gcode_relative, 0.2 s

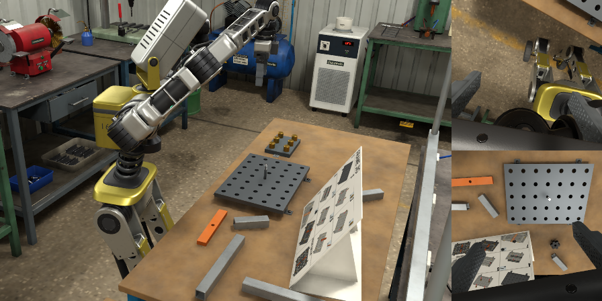R 402 44 447, 0 0 -100, 0 100 0, 110. L 155 233 340, 0 0 -100, 0 -100 0, 110. Base. Camera 541 -1450 915, -14 89 -44, 98 18 4

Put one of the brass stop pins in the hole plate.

M100 (base) 40.2 1.6 3.0
